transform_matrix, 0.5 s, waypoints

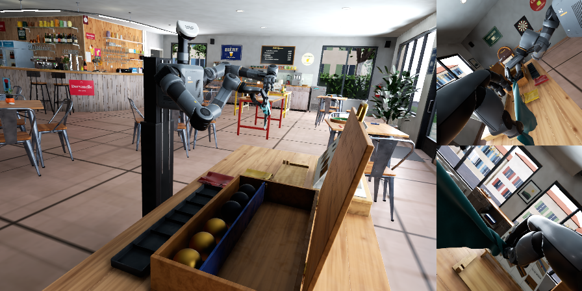R 517 62 326, 50 -1 -87, 84 25 48, 0, tips 17 45 121, 24 57 125, 6 55 124, -13 51 121. L 478 319 388, 6 -41 -91, -14 90 -42, 68, tips 17 -5 123, 28 -90 124, 6 -90 124, -16 -90 121. Base. Camera 848 -1445 495, -34 90 -26, 93 37 6
right matrix: -0.209 0.843 0.496 0.517 0.969 0.245 -0.010 0.062 -0.130 0.479 -0.868 0.326; gripper: 0.000; thumb: 0.017 0.045 0.121; index: 0.024 0.057 0.125; middle: 0.006 0.055 0.124; ring: -0.013 0.051 0.121
left matrix: -0.988 -0.142 0.059 0.478 -0.153 0.897 -0.414 0.319 0.006 -0.418 -0.909 0.388; gripper: 0.068; thumb: 0.017 -0.005 0.123; index: 0.028 -0.090 0.124; middle: 0.006 -0.090 0.124; ring: -0.016 -0.090 0.121
base: 0.000 0.000 0.000

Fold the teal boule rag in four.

right matrix: -0.209 0.842 0.497 0.517 0.969 0.246 -0.009 0.062 -0.130 0.479 -0.868 0.327; thumb: 0.022 0.071 0.106; index: 0.022 0.037 0.115; middle: 0.006 0.047 0.119
left matrix: -0.982 -0.170 0.076 0.482 -0.187 0.892 -0.411 0.320 0.002 -0.418 -0.908 0.389; gripper: 0.070; thumb: 0.017 -0.004 0.123; index: 0.027 -0.090 0.124; middle: 0.006 -0.090 0.125
